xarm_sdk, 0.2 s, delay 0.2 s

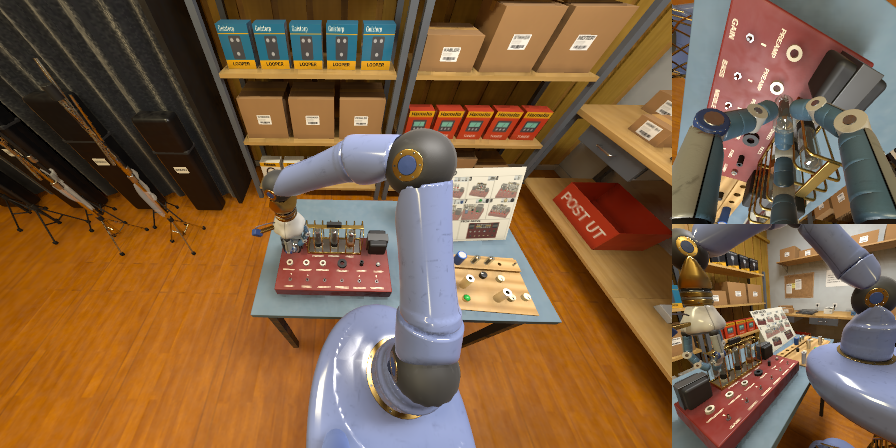R 407 284 181, -1 -1 -100, 100 -9 -1, 14, tips 0 -15 146, 13 7 146, -14 8 146. Base. Head 0 52. Camera 15 151 792, 61 0 -79, 0 -100 0
arm.set_servo_cartesian([406.6, 284.5, 181.3, -179.5, 0.4, 84.7])
arm.set_gripper_position(85)
arm.move_thumb(0.0, -14.6, 145.6)
arm.move_index(13.1, 7.0, 146.2)
arm.move_middle(-13.8, 7.8, 146.2)
base.move(0.0, 0.0, 0.0)
head.move(0.1, 52.1)

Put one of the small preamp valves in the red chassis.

arm.set_servo_cartesian([406.9, 318.4, 128.3, -179.9, -0.1, 84.9])
arm.set_gripper_position(2)
arm.move_thumb(0.0, 0.0, 137.7)
arm.move_index(-8.0, -4.0, 133.2)
arm.move_middle(8.1, -3.4, 133.1)
base.move(0.1, 0.2, 0.0)
